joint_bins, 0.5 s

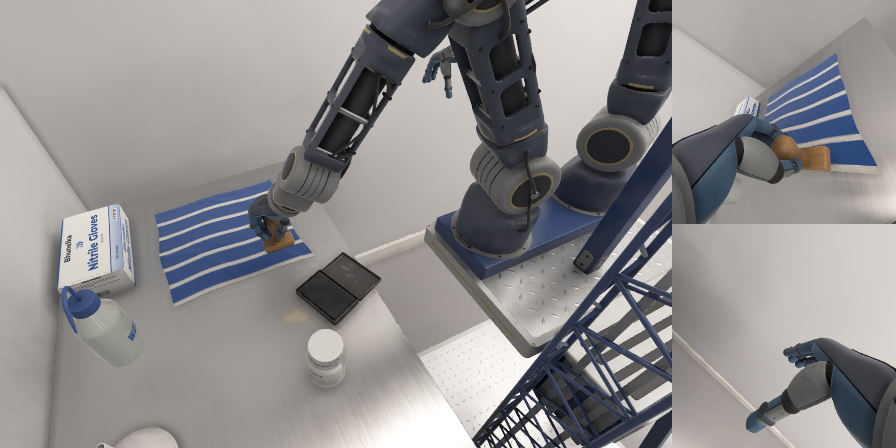R joints -21 4 5 131 -55 19 75, 591 18 190, 0 0 -100, 100 0 0, 81, tips 13 -10 103, 18 89 104, 3 89 105, -11 90 102. L joints 79 21 -1 126 83 25 -119, 361 552 106, 1 1 -100, -81 -59 -1, 10, tips 12 -27 104, 18 -53 106, 3 -46 105, -10 -44 102. Torso joints 580. Camera -163 643 646, 64 -28 -71, -42 -91 -2

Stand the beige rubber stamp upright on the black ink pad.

128 128 128 128 128 128 128 255 128 128 128 128 128 128 128 128 128 128 128 128 151 131 115 110 44 204 101 0 129 128 128 128 130 127 128 129 128 128 128 128 128
